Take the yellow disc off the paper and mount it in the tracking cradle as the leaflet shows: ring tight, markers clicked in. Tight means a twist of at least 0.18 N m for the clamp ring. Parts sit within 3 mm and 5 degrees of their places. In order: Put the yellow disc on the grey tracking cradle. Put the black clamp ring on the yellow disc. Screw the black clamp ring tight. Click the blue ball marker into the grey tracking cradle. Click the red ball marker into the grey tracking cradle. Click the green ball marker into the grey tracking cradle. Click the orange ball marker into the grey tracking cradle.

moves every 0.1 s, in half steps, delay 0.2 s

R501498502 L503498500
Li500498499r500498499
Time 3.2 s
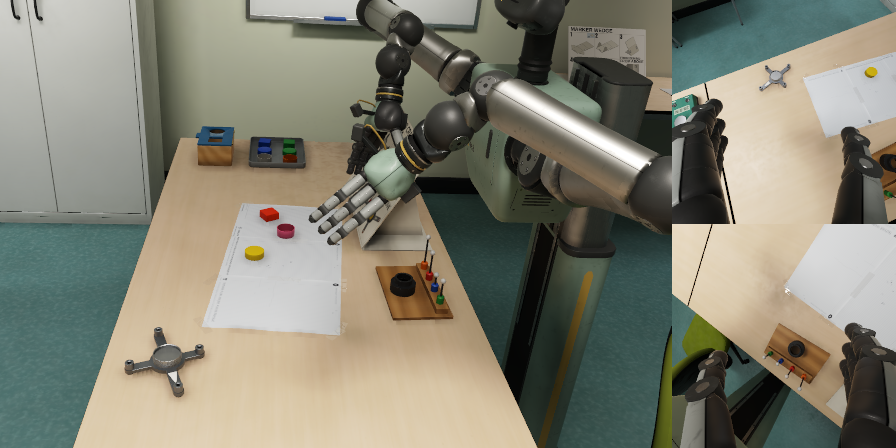C528 R532640579495590456437531571126t500425645i523574647m500574647r477574647e528576685 L509625494435574515534511593126t500576645i523426647m500426647r477426647e611584437

Li500490495r500490495
L502498503i500486493r500486493
Li500480489r500480489
Li500485491r500485491
Li500487491r500487491
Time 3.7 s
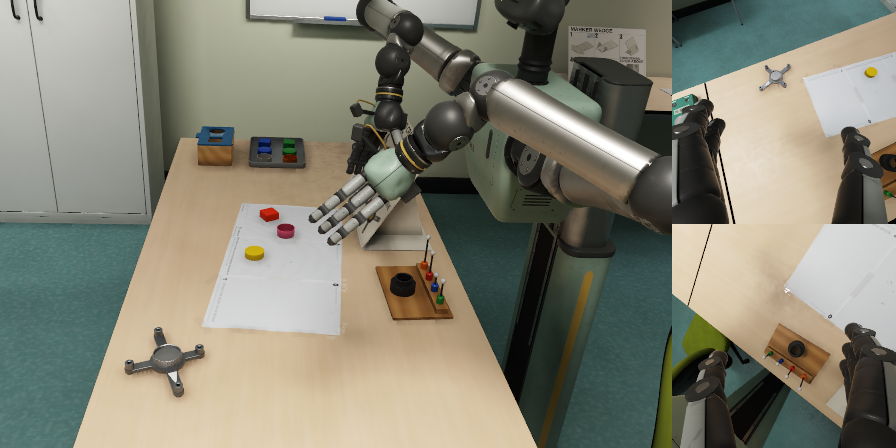C528 R532640579495590457437531571126t500425645i523574647m500574647r477574647e528576685 L509625494435575515534511593126t500576645i523416642m500426647r477416642e611584437

Li500491492r500491492
hold
hold
R504496502 L503494500
R504486502e500488500 L503486500i500499500r500499500e500486500
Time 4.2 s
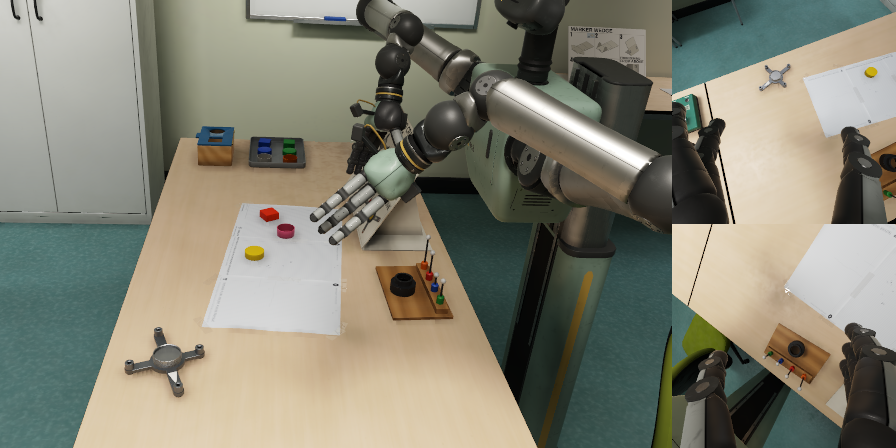C528 R532640579495590457437531571126t500425645i523574647m500574647r477574647e528576685 L509625494435575515534511593126t500576645i523398629m500426647r477398629e611583437

R501472502e500474500 L502472503i500500501r500500501e498470501
R501460502e500464500 L502460503i500500501r500500501e498458501
R502452503e501460502 L504452502e501452502
R502448503e501456502 L503446500e502450503
R503454500e500458500 L501454502i500499499r500499499e498454501
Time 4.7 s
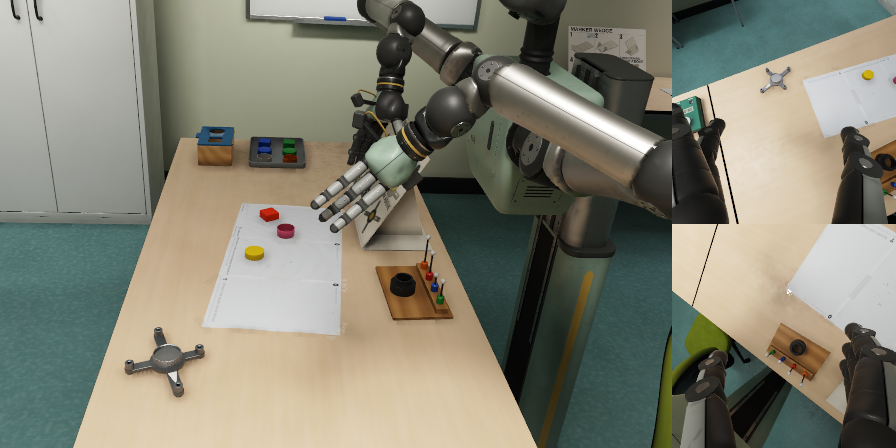C528 R532632579495590457437531571126t500425645i523574647m500574647r477574647e529568685 L509617494435575515534511593126t500576645i523398630m500426647r477398630e612576437

R503458500e499460498 L501458502e498456501
R501460502e500460500 L501458502e500456500
R501460502e500462500 L503456500e500458500
R502462503e498464501 L504460502e500462500
R504460502e497462500 L502460503e497460500
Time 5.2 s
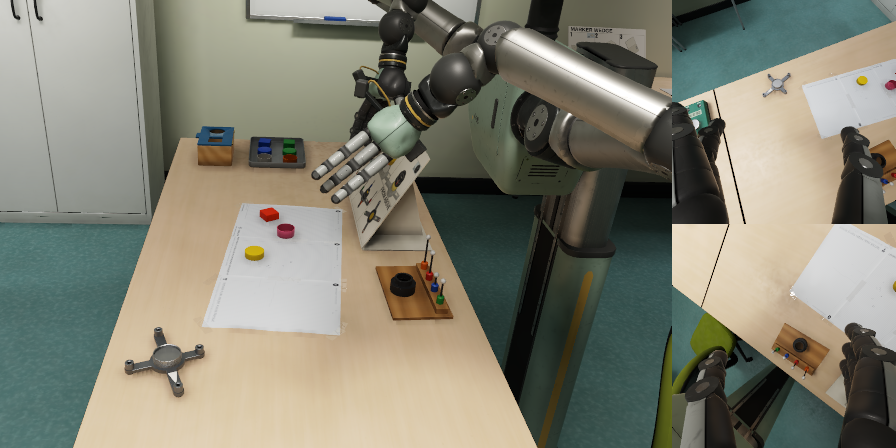C528 R532620579495590457437531571126t500425645i523574647m500574647r477574647e529557685 L509605494435575515534511593126t500576645i523399630m500426647r477399630e612564437

R503458500e500460500 L501458502e498456501
R501462502e500464500 L503462500e500460500
R502462503e498464501 L504462502e500462500
R502462503e498462501 L502460503e497460500
R501460502e499460498 L501458502e497458500
